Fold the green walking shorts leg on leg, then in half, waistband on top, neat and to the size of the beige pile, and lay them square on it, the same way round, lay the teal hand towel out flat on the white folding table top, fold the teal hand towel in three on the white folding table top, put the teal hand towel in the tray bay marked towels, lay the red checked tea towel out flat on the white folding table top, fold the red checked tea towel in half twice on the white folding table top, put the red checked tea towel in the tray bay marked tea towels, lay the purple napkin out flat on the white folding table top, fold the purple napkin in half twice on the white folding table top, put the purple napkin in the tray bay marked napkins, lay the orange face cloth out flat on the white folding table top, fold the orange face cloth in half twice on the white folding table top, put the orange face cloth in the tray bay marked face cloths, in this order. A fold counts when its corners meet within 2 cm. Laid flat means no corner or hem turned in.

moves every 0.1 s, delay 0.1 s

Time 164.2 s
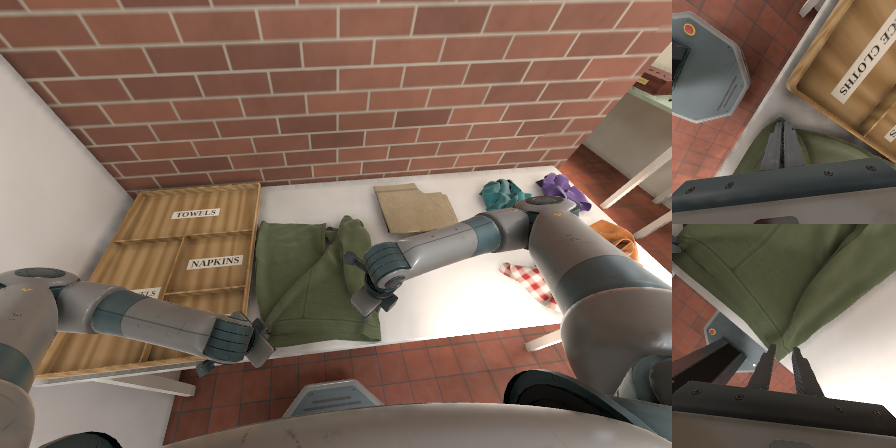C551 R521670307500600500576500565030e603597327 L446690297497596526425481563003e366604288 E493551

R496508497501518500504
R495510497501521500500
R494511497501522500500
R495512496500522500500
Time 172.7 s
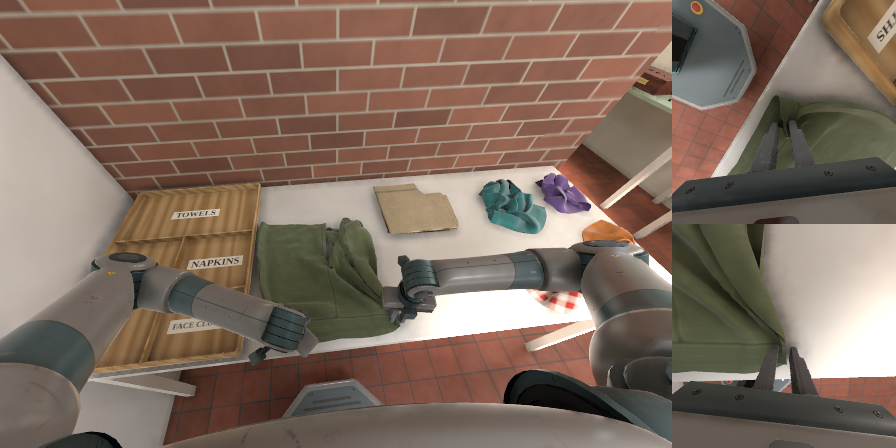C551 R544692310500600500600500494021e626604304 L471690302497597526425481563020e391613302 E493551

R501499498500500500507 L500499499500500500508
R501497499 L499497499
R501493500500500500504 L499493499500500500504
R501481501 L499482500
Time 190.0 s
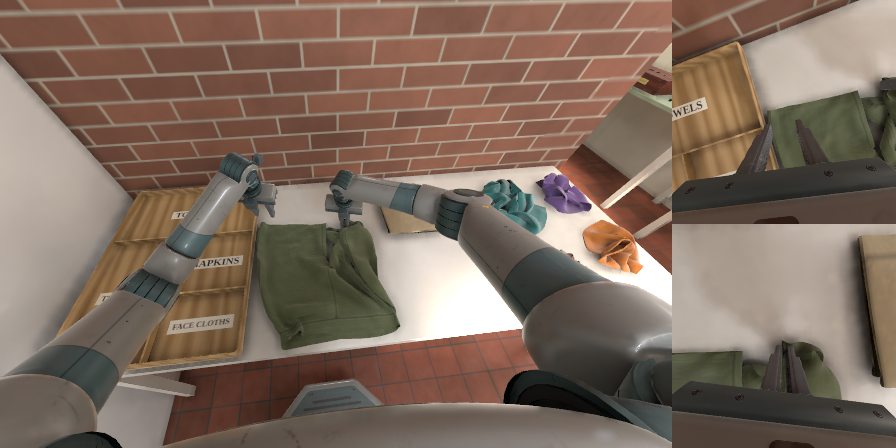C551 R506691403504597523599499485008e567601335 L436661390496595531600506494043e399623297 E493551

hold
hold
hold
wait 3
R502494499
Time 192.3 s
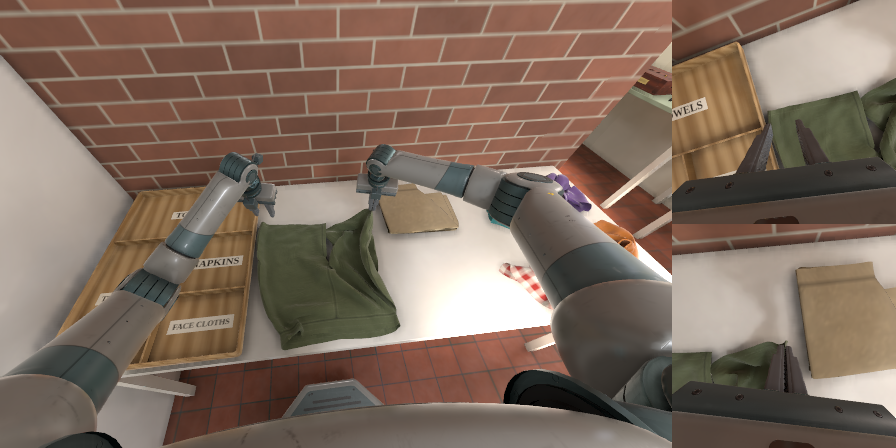C551 R535670407503597524599500485002e595588334 L436661390496595531600506494043e399623297 E493551

R533498501
R533500501
R533501500
R534503500
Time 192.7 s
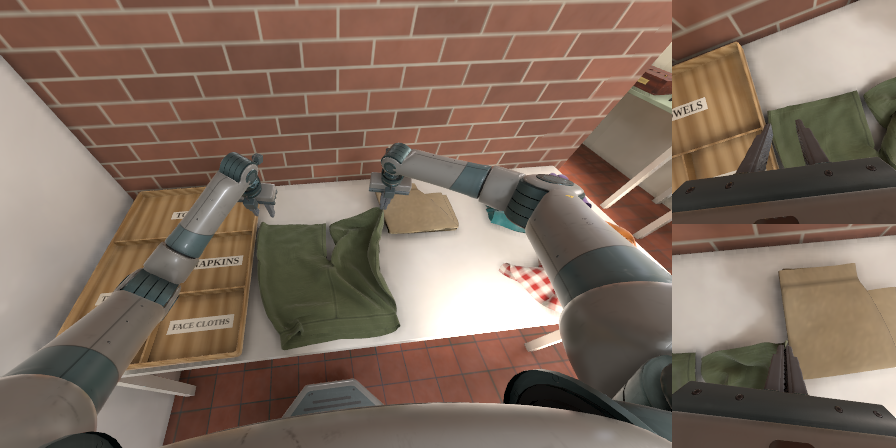C551 R543670407503597524599500485002e600588332 L436661390496595531600506494043e399623297 E493551

R533504499e517498492
R529505500
R523505500
R514503499
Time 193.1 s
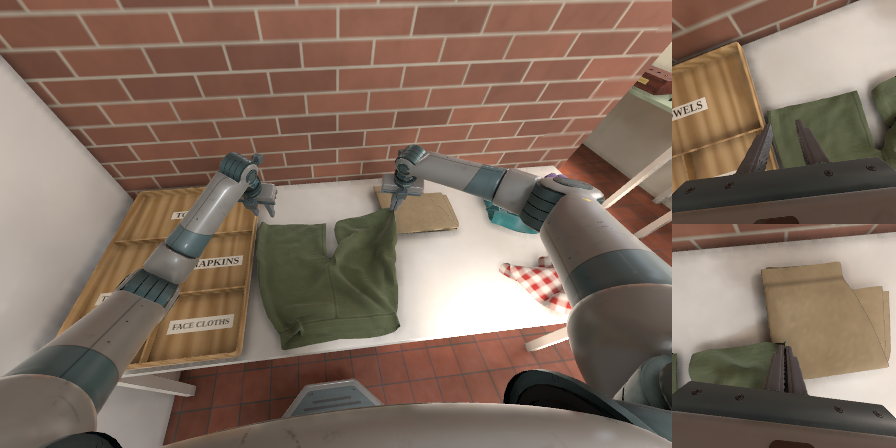C551 R553672407503597524599501486002e606587329 L435661390496595531600506494043e399623297 E493551

hold
hold
hold
hold
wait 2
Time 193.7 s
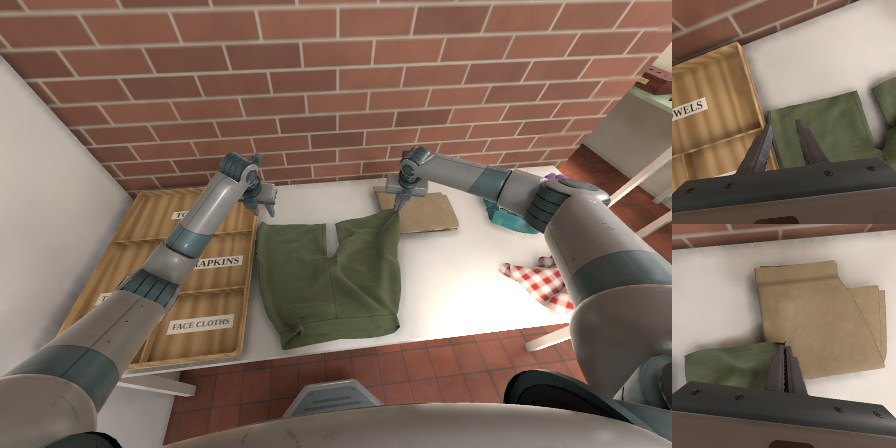C551 R556673407503597524599500485002e608587328 L436660390496595531600506494043e399623297 E493551

L495508504499500500503
L489518508498501499494
L483529513497501498500
L480535515497502497494
L481537514497502497500
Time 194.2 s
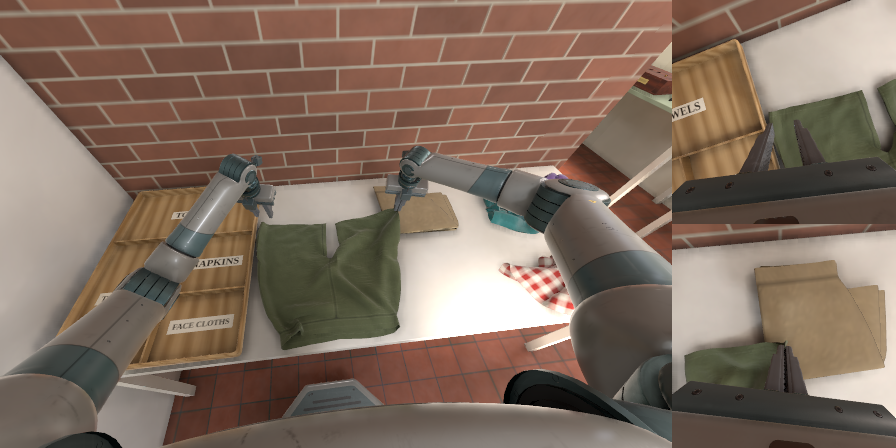C551 R556673407503597524599500485002e608587328 L432666393498596529600504493032e399622298 E493551

L484537512497502497500
L489534507497502498500
L494532504497502498500
L497530501
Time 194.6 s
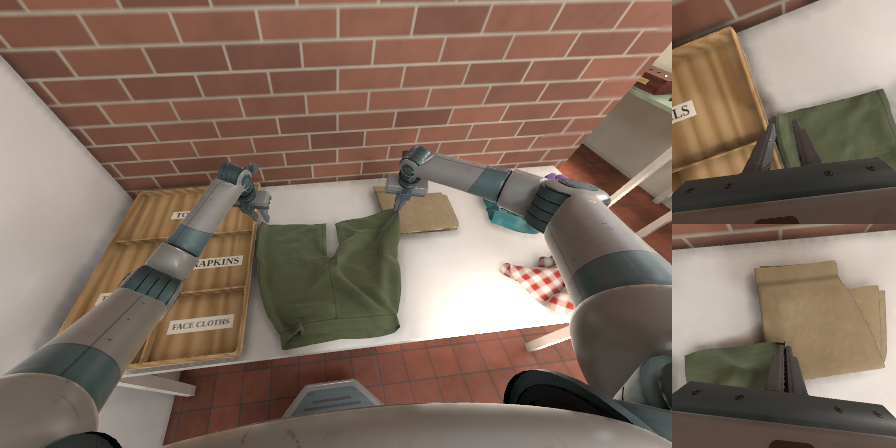C551 R556673407503597524599500485002e608587328 L428677396501597525600501491033e400622299 E493551

L499528500499500499503
L500525499500500500500
L500522499501500500496
L500517498
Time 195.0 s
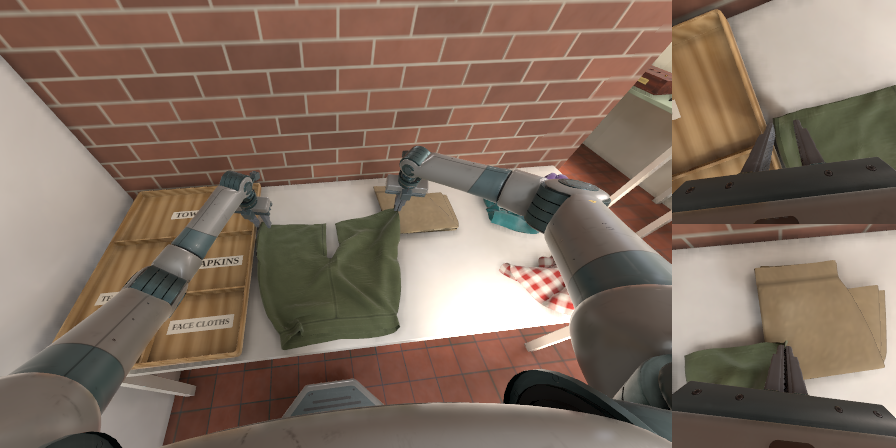C551 R556673407503597524599500485002e608587328 L427687397502597523600500490036e403624299 E493551

L500511498
L500506498
hold
L500500499
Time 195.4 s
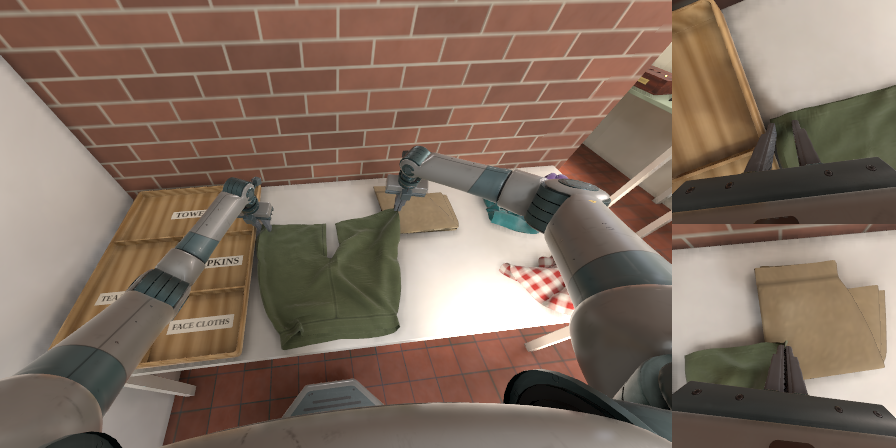C551 R556673407503597524599500485002e608587328 L427691397502597524600500490030e403625298 E493551

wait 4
L500499499500500500492
hold
hold
hold
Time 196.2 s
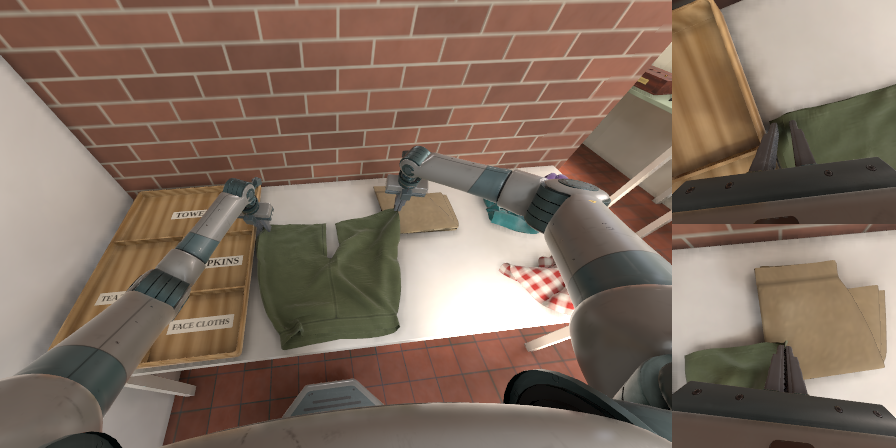C551 R556673407503597524599500485002e608587328 L427691397502597524600500490022e404625298 E493551

L500499499500500500493
hold
hold
hold
L499499499500500500494
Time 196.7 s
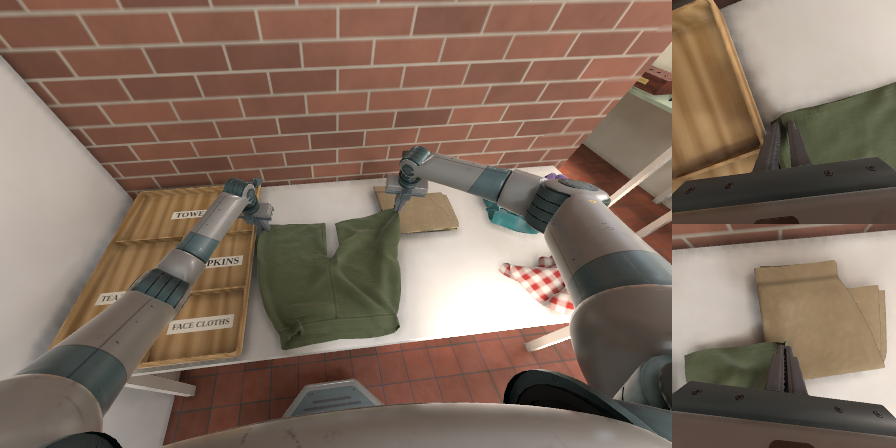C551 R556673407503597524599500485002e608587328 L427691397502597524600500490015e404625298 E493551

hold
L499500499500500500497
hold
hold
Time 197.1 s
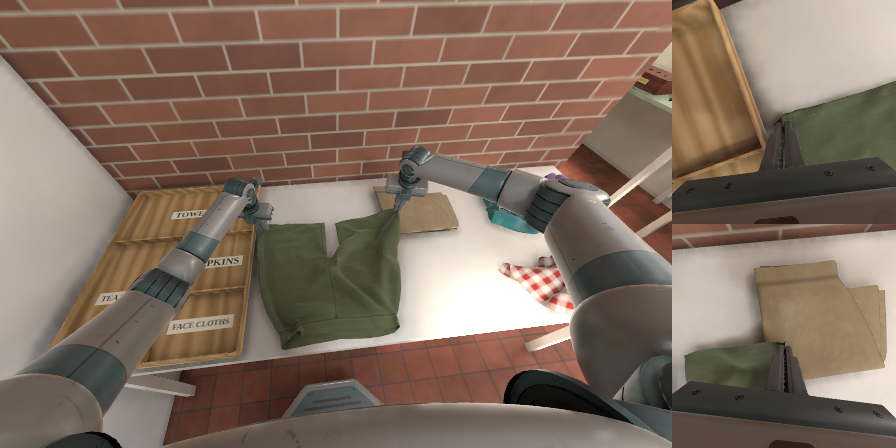C551 R556673407503597524599500485002e608587328 L427691397502597524600500490005e404625298 E493551

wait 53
L503496499
L506491499
L513487500
L518485501
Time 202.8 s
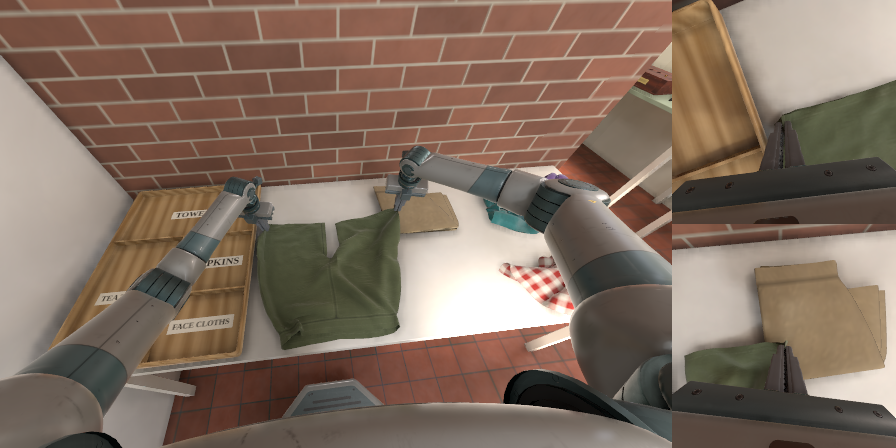C551 R556673407503597524599500485002e608587328 L429690397502597524600500490005e404625298 E493551

L522488501
L524492502
L524497502
L525499501
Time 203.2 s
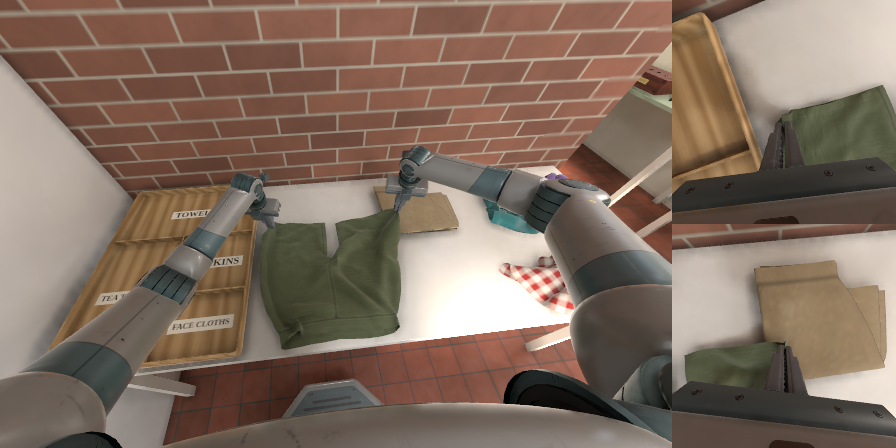C551 R556673407503597524599500485002e608587328 L435687398502597524600500490005e407624300 E493551

L525502501
L525503501
L523504500
L518504500
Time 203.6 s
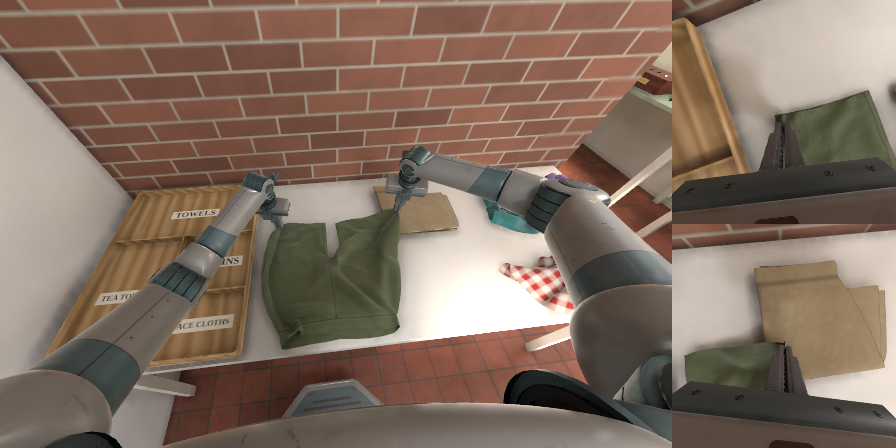C551 R556673407503597524599500485002e608587328 L443687398502597523600500490005e412624302 E493551

L512503499
hold
hold
hold
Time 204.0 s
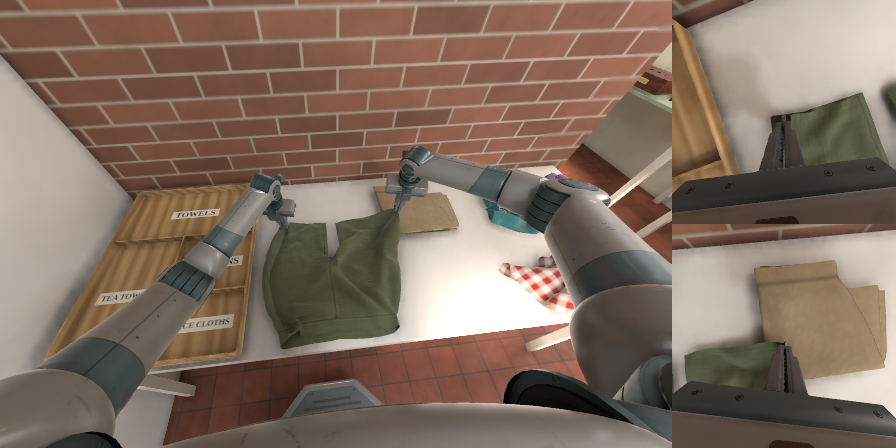C551 R556673407503597524599500485002e608587328 L447688398502597524600500490005e415625303 E493551

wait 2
L500501499500500500504
L500502498500500500516
L500503499
L500501499501500500507
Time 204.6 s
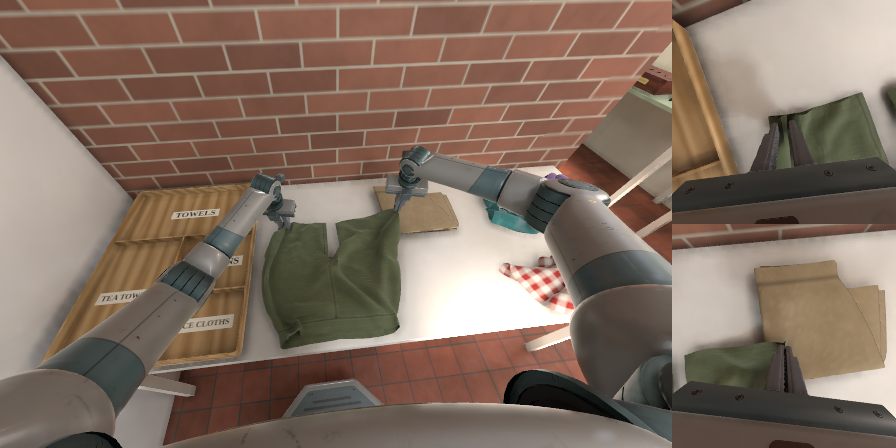C551 R556673407503597524599500485002e608587328 L447689398502597523600500490021e415625302 E493551

L499498499
L498494498
L496485498
L494478499
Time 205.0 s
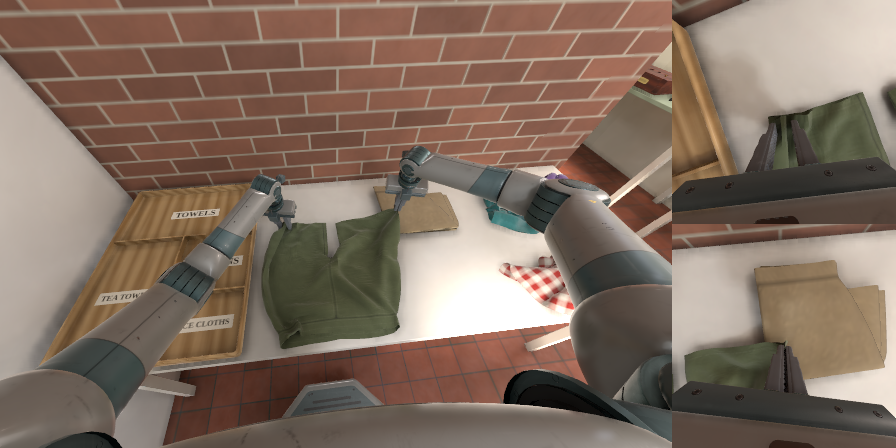C551 R556673407503597524599500485002e608587328 L447689398502597524600500490028e415625302 E493551

L490475499
L488478499499500500505
L487483497
L488487497500500500497
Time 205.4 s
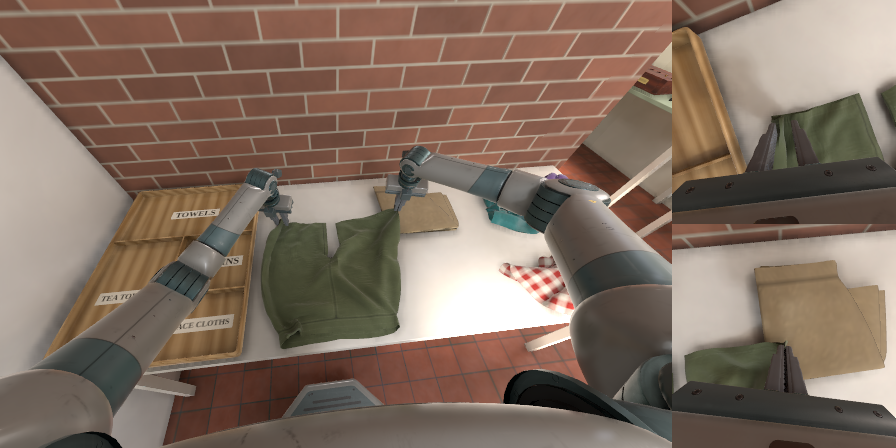C551 R556673407503597524599500485002e608587328 L445683398502597524600501490033e412624302 E493551

L491492497
hold
hold
hold
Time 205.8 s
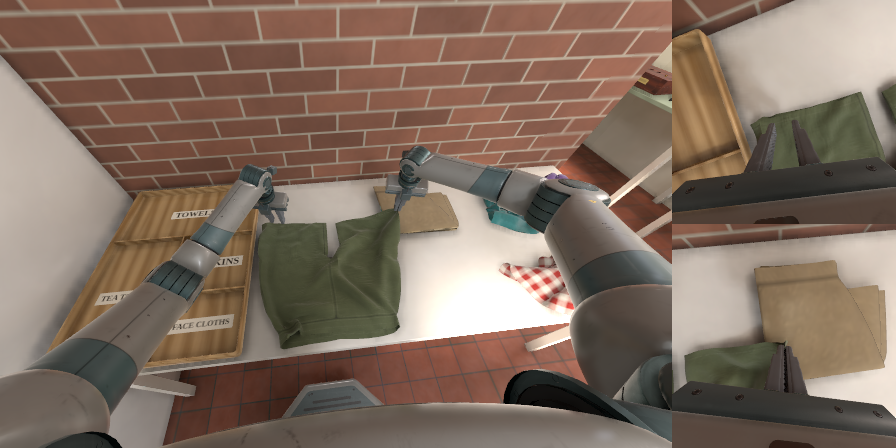C551 R556673407503597524599500485002e608587328 L442680398502597524600501490030e410623302 E493551

hold
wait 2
L491500500498497499500
L481502502497494499503
L470505502495490499500
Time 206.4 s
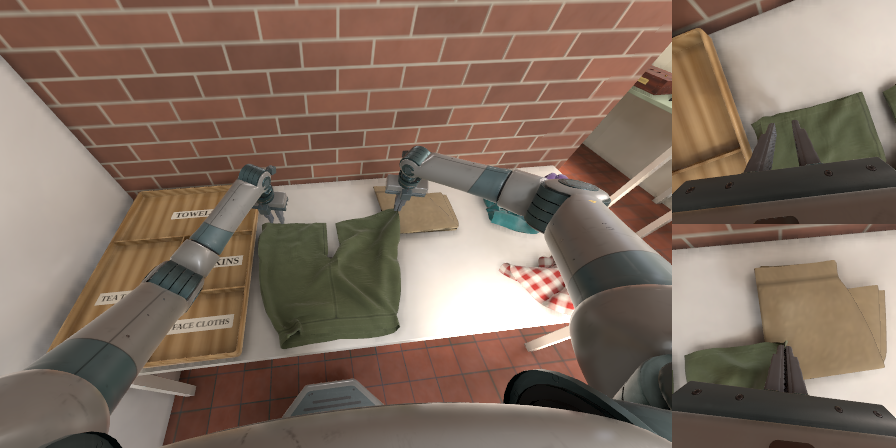C551 R556673407503597524599500485002e608587328 L441680398502597523600500492030e410623302 E493551

L465508501494487500497
L468510500493486500500
L475511499494486500500
L484513499495490500500
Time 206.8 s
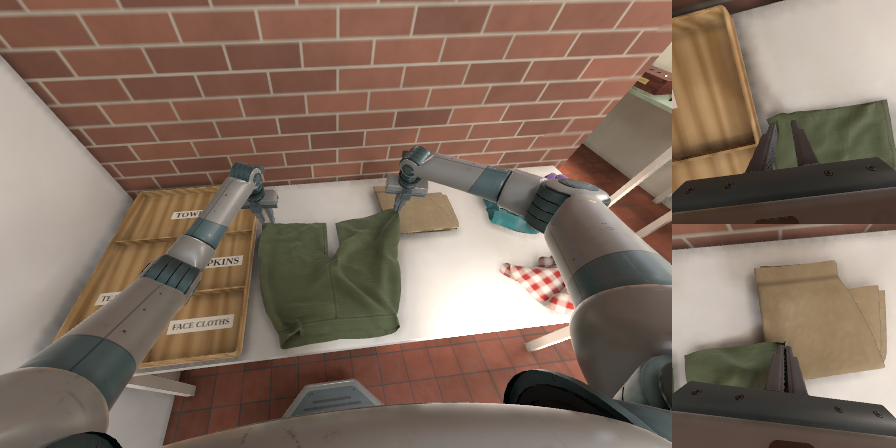C551 R556673407503597524599500485002e608587328 L431683399500599517600499505027e409621304 E493551

L491514499
L495516499
L497517498
L498516498
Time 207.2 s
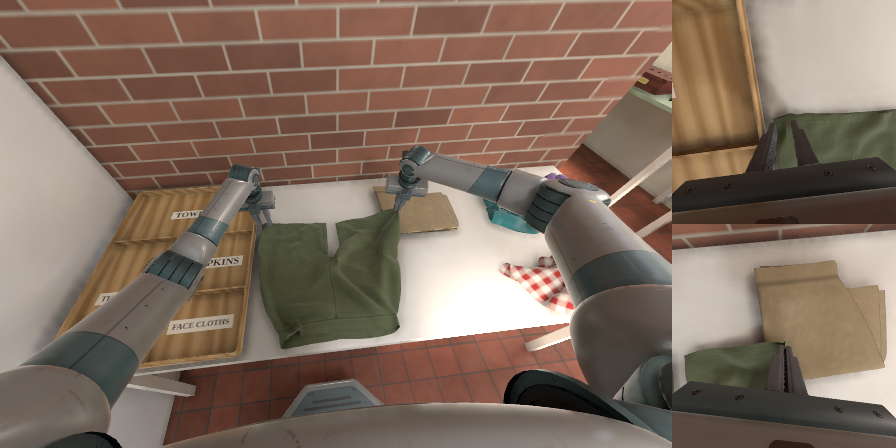C551 R556673407503597524599500485002e608587328 L428688399499599513599500512027e411619306 E493551

L499513498
hold
L500504498
hold
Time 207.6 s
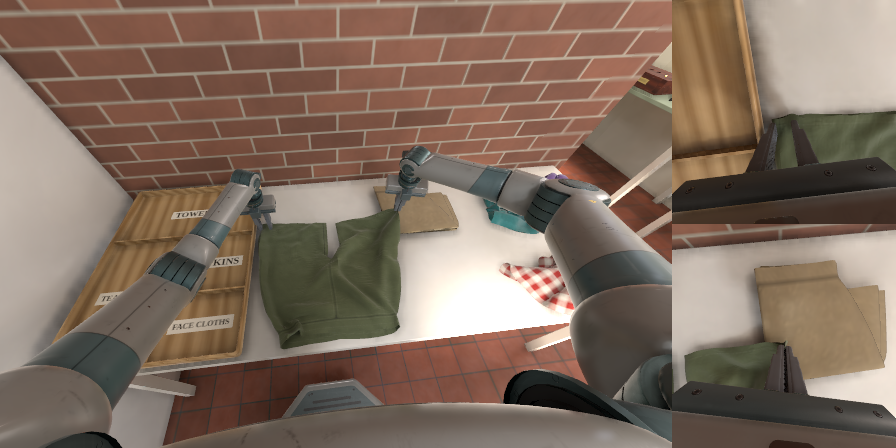C551 R556673407503597524599500485002e608587328 L428692399499599513599500512027e412620306 E493551

hold
hold
L500500499501500500493
hold
hold
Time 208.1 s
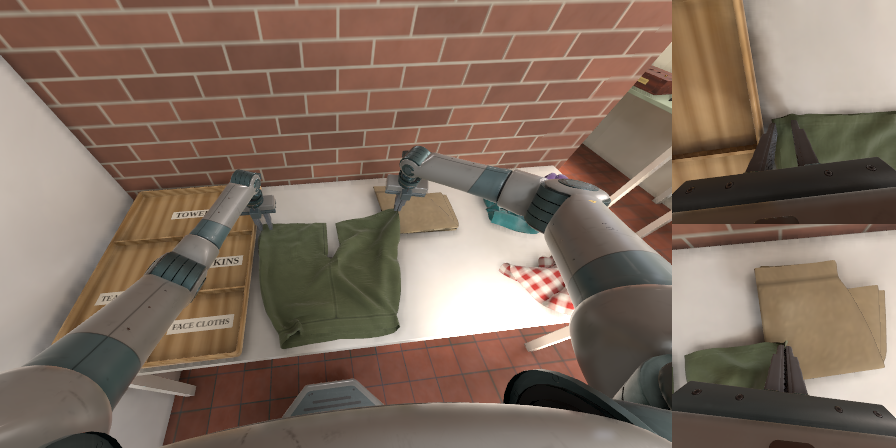C551 R556673407503597524599500485002e608587328 L428692399499599514599500512020e412620305 E493551

L499500498500500500500
L499500498500500500493
hold
L499500499
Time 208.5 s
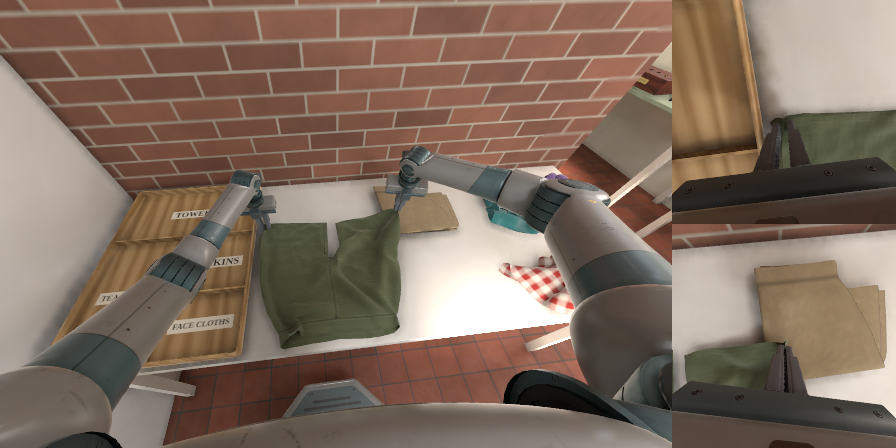C551 R556673407503597524599500485002e608587328 L428692399499599514599500512014e412620305 E493551

L499500499500500500495
hold
L499500499500500500497
hold
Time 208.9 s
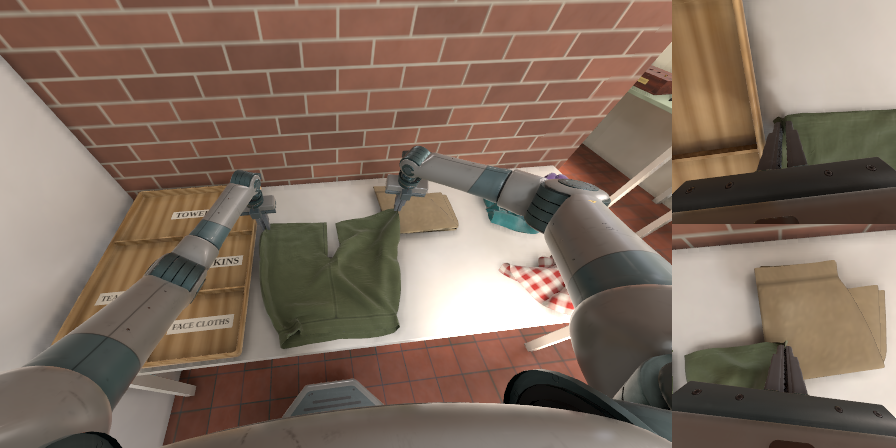C551 R556673407503597524599500485002e608587328 L428692399499599514599500511008e412620305 E493551

hold
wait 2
L499500499500500500490
hold
hold
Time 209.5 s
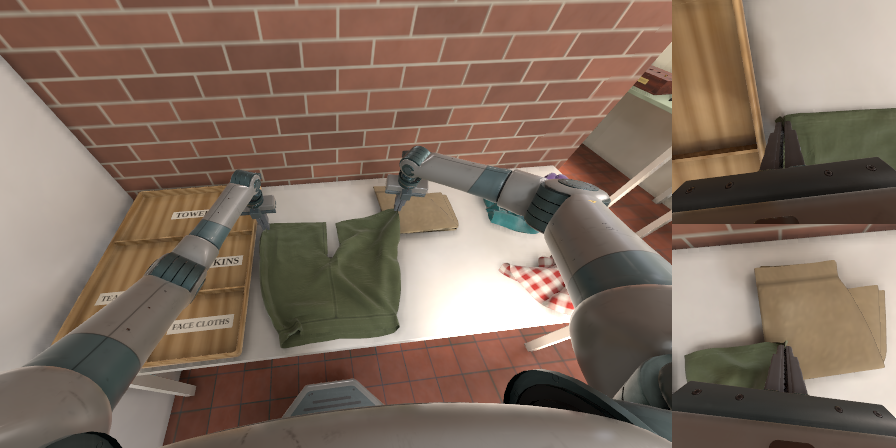C551 R556673407503597524599500485002e608587328 L428691399499599514599500511004e412620305 E493551

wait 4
R499495499 L499492498
R499491499 L499483498
R498487499 L497471498
R496484499 L495463497
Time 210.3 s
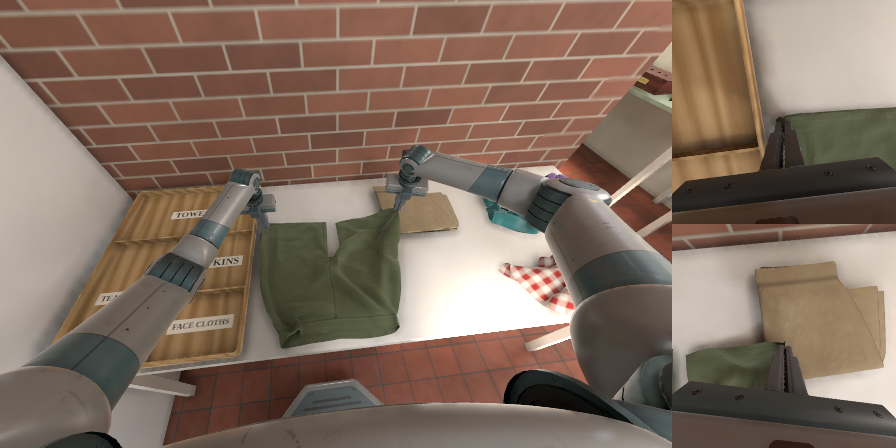C551 R556671407503597524599500485002e608587328 L428689398498599514599500511004e411620305 E493551

R494482499 L492459497e486488506
R491481499 L490460497
R488481499 L489463497
R487481499 L488466496
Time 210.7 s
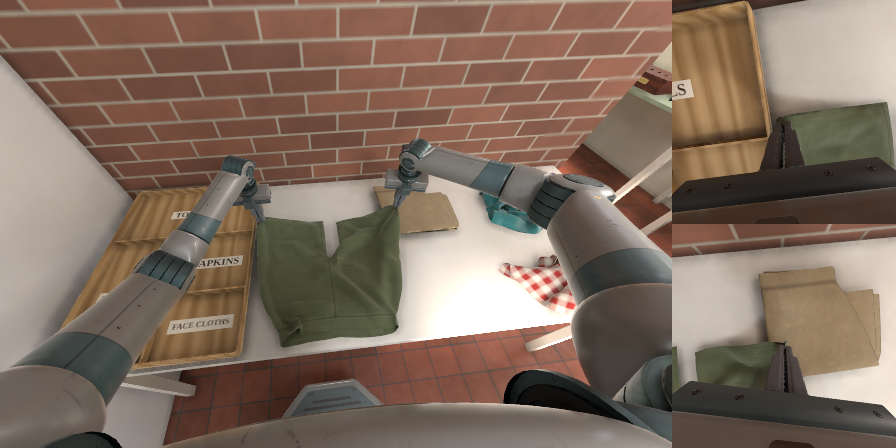C551 R554666407503597524599501486002e608585328 L426677398498599514599500511004e407618305 E493551

R485482498 L488469496
R483483497 L486471496
R476484495 L479473494
R468483495e480494512 L472475492
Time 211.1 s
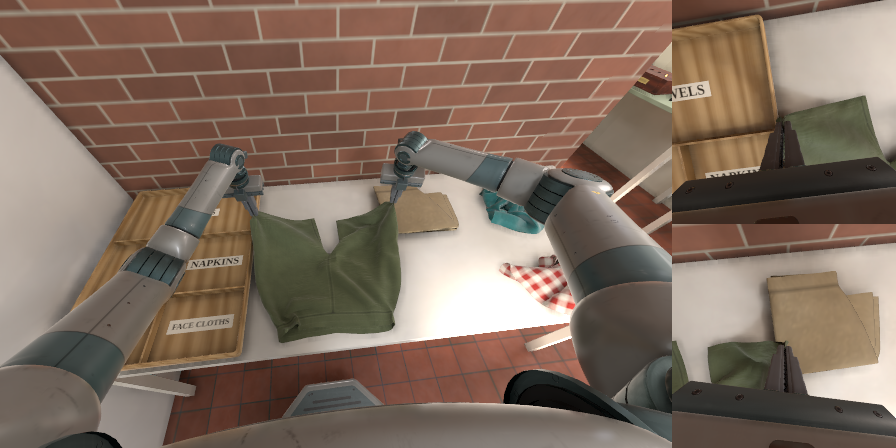C551 R549661407503597524599500485002e607583330 L422668397499599514599500511004e402615306 E493551

R460484494e475494514 L465475490
R455485493 L461476489
R454487492 L461479490
R458488493 L464484491
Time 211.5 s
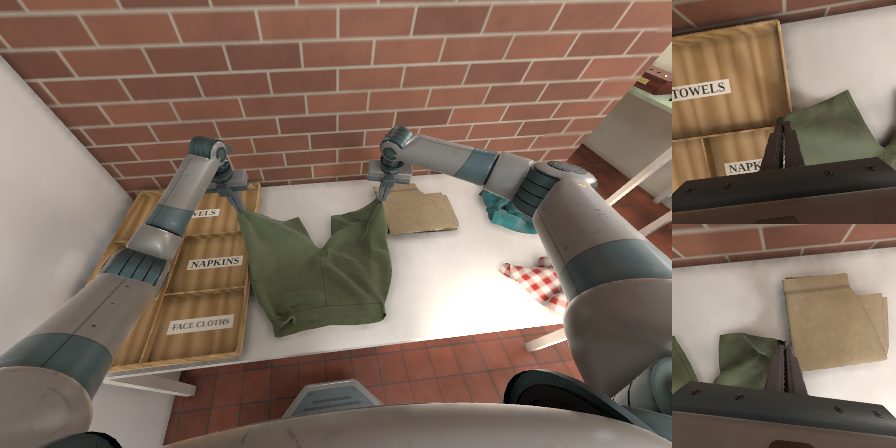C551 R536656405503597524599500485002e599581334 L410660394499599514599500511004e394613303 E493551

R467490495 L472488493
R478494496500499500500 L481492494
R490502499499497500500 L490498496
R499511501499496500500 L497503498
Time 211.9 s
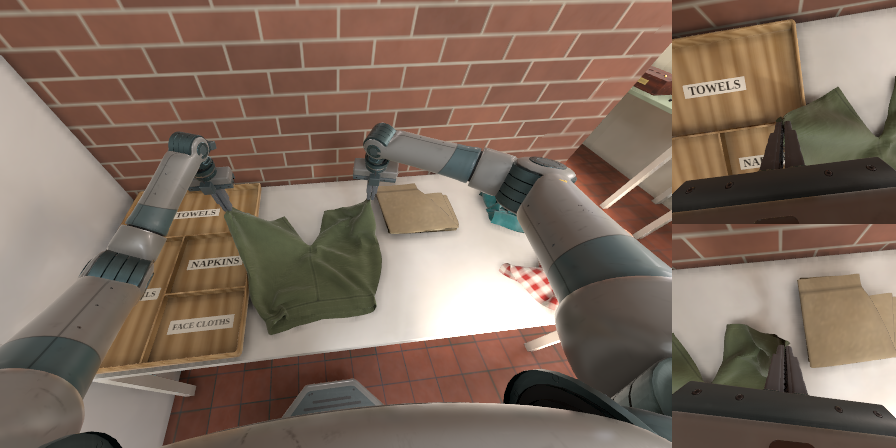C551 R528655404503597524599500486002e593581337 L403657392499599514599500511004e389612301 E493551

R506522504499495500500 L502510500
R510530505499495500500 L504515501
R513536507499494500500 L506518502
R514540508499494500500e495516497 L506520502
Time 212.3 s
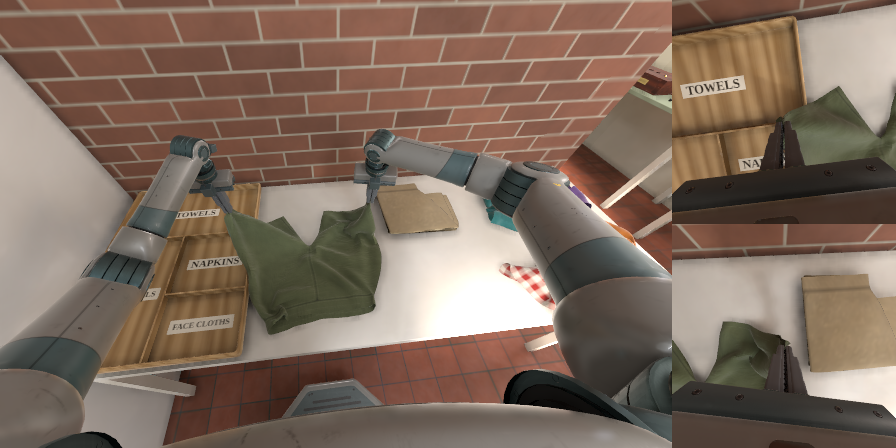C551 R530663406502598522600500492002e592585336 L403661393499599514599500511004e390613301 E493551

R514541508499494500500e493516497 L506519502
R513540507500495500500e491516497 L505518502
R511539506500495500500e490517497 L504514502
R510537505 L503512502
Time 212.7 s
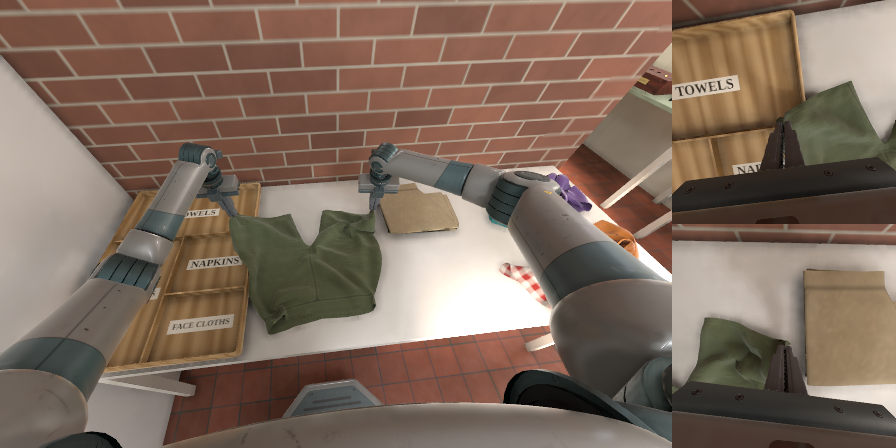C551 R533674408501598521600500497002e591589335 L405667394498599514599500511004e392614301 E493551

R510536504500496500500 L503510502
R510534503 L503509501
R509529503501497500500 L503507501
R507523501 L502506500
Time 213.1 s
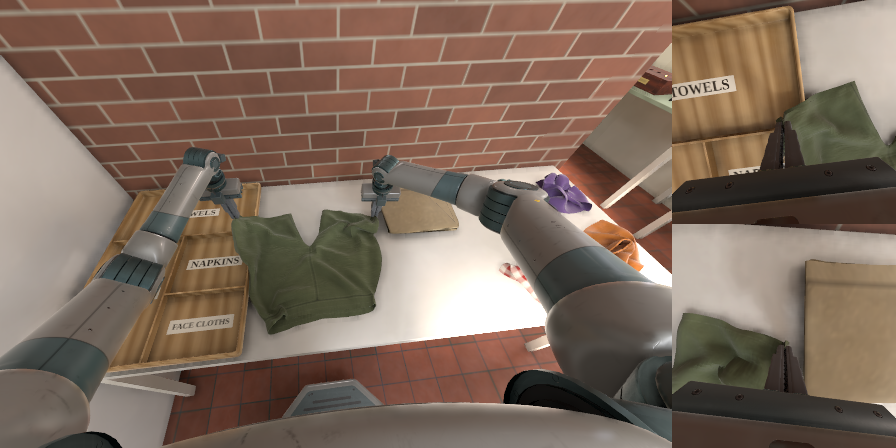C551 R536685410500598520600500501002e589594334 L406670395499599514599500511004e394615302 E493551

R504513500501498500500
R502506499
hold
hold
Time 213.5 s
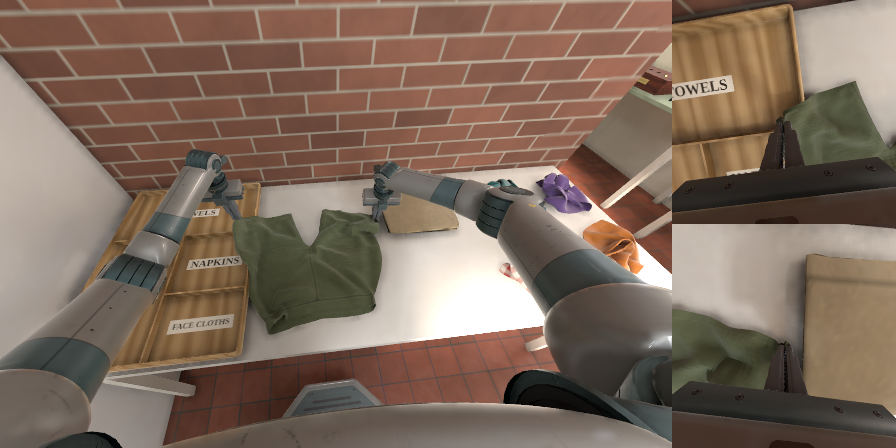C551 R537690411499598521600500503002e588596333 L406671395499599514599500511004e394615302 E493551

hold
hold
R501501498
L501498499
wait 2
R501496503501500500500 L500499503501500500500
R502492508502500500500 L499499507503500500500
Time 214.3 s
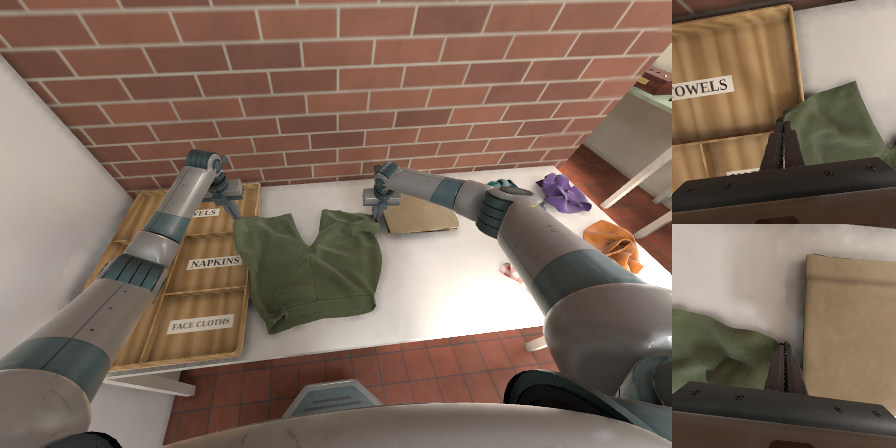C551 R537690411499598522600500503002e588597333 L406671395499599514599500511004e394615302 E493551

R502487514504500500500 L499500512505500501500
R501484519505500500500 L498500515507500501500
R499486520506500500500 L498501516509500501500
R499489521507500500500 L497501516510500501500
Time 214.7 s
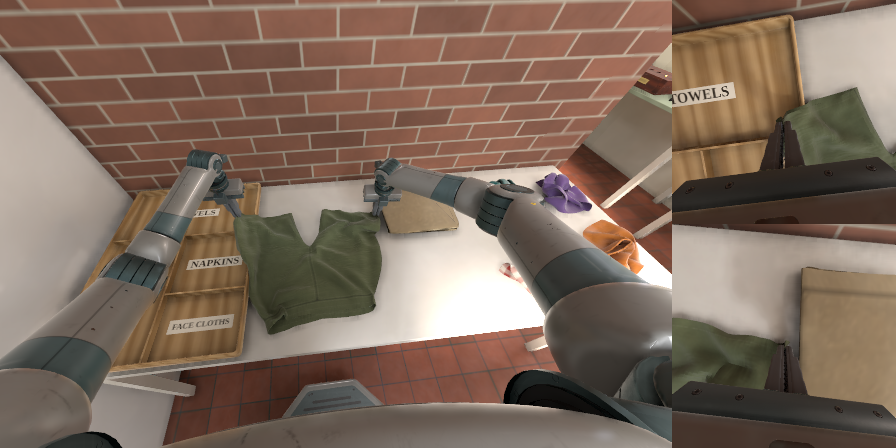C551 R538686416499597526600500503002e587595333 L406672400498598520599500511004e395615302 E493551

R498494520507500500500 L498502516510499501500
R498498520507500500500 L498503515509499501500
R498505518507500500500 L499505515509500501500
R499512517506500500500 L499506514509500501500
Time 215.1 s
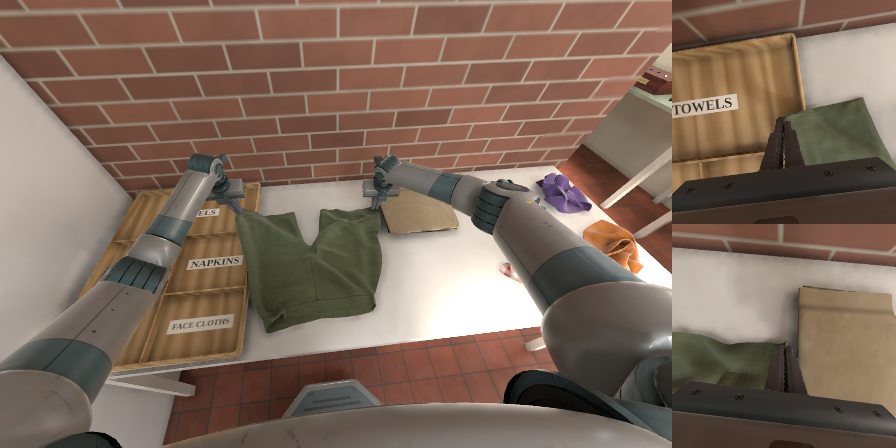C551 R537685422499595532600500503002e586595334 L405673404497596528599500512004e395617301 E493551

R499515513506500500500 L499505512509500501500
R499514510 L499504509507500501500
R500509505
R500504502502500500500
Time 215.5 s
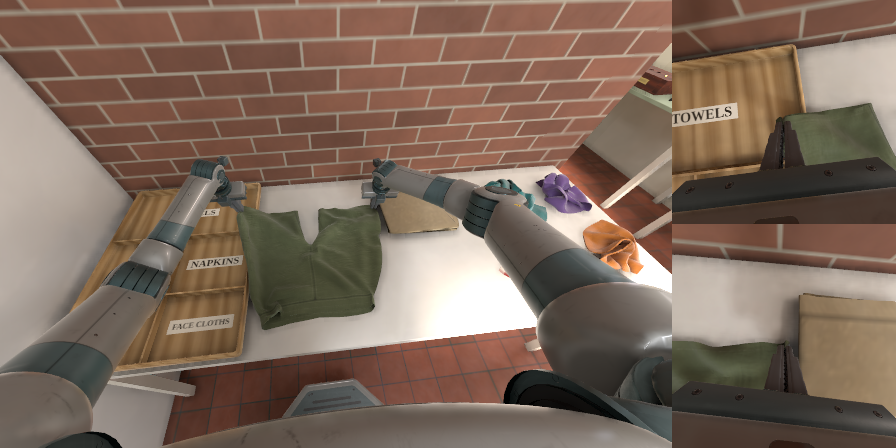C551 R537690427499593537600500503002e582598334 L405675408496593536599500512004e395619299 E493551

L500500500501500500500
R500501499
hold
hold
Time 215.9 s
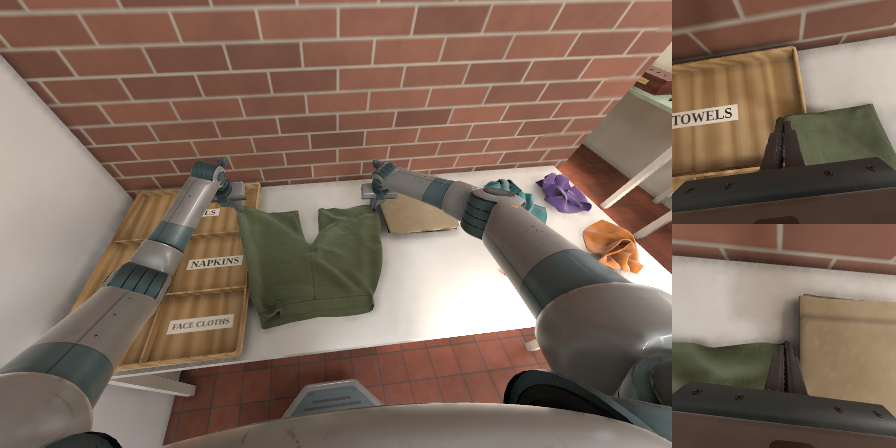C551 R537690427499593538600500503002e581599334 L405675409495593537599500512004e395619299 E493551

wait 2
R500499503
R499499506500500500515
R499498509500500500504
R498496509500500500497
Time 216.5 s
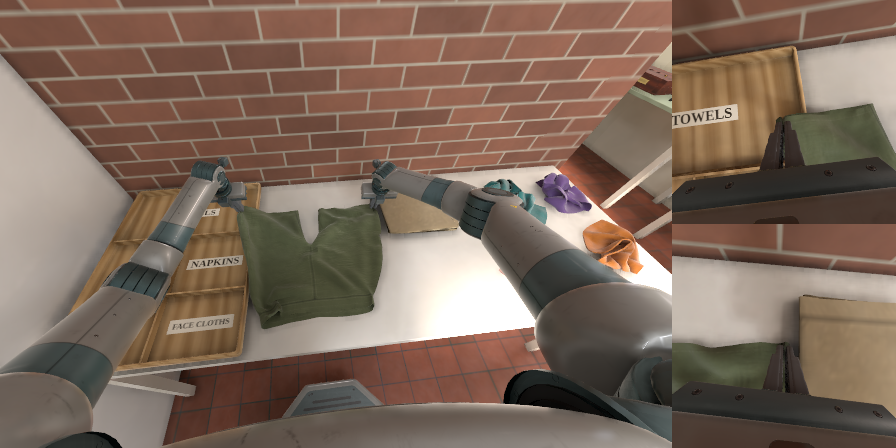C551 R537691428499593538600500503018e580599334 L405675409496593537599500512004e395619299 E493551

R497496505
R495496502500500500512e487496504
R495496499
R496494498500500500504
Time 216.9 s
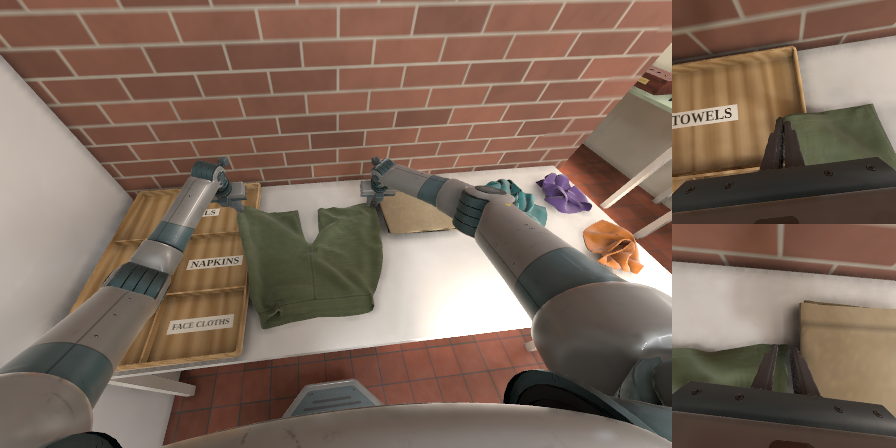C551 R536690431499593538600500503024e576597335 L405675409496593537599500512004e395619299 E493551

R497486496
R498476495
R500471494
R500471494
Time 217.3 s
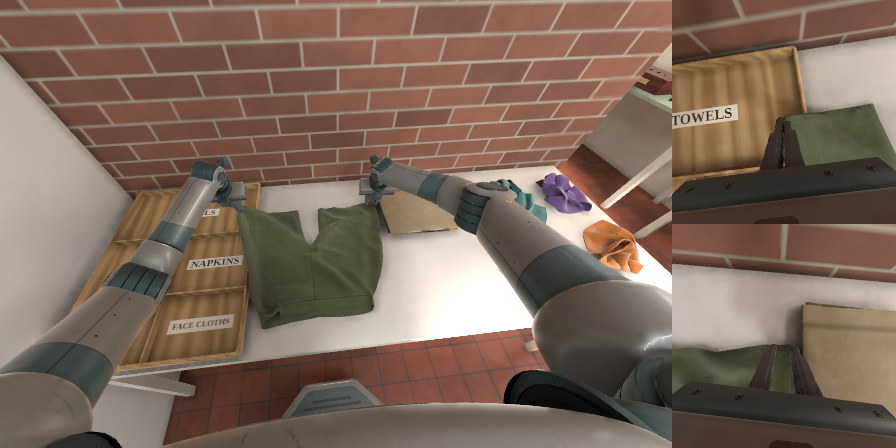C551 R535687430499593538600500503027e578596336 L405675409496593537599500512004e396619299 E493551

R501480495
R500488497500500500505
hold
hold
